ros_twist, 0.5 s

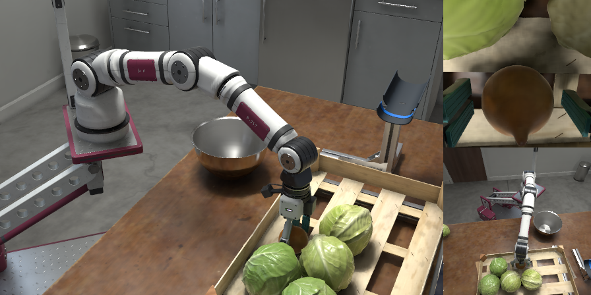R 678 -610 49, 1 -2 -100, -71 -71 1, 99. Camera 178 -1563 979, 27 81 -53, 95 -31 0

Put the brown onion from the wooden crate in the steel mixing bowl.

twist: {linear: {x: 0.000, y: 0.001, z: 0.001}, angular: {x: -0.01, y: 0.00, z: 0.00}}
gripper: {position: 0.055}
